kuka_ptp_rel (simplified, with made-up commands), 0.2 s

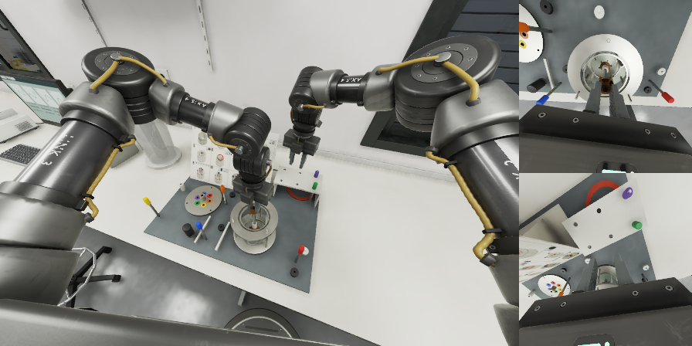R joints 110 -1 -125 66 -65 32 3, 621 -81 243, 0 0 -100, -43 -90 0, 30. L joints 106 8 -109 112 -69 8 -9, 441 59 200, 0 0 -100, -38 -92 0, 16. Torso joints 885. Base. Camera 131 8 682, 69 7 -72, 10 -99 0

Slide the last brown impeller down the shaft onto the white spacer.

R: PTP_REL {A1 -0.02, A2 -0.03, A3 -0.05, A4 -0.11, A5 0.01, A6 0.06, A7 -0.07}
L: PTP_REL {A1 -1.07, A2 -0.20, A3 -0.61, A4 -0.45, A5 0.30, A6 -1.09, A7 -0.34}
L: GRIP(0.0)
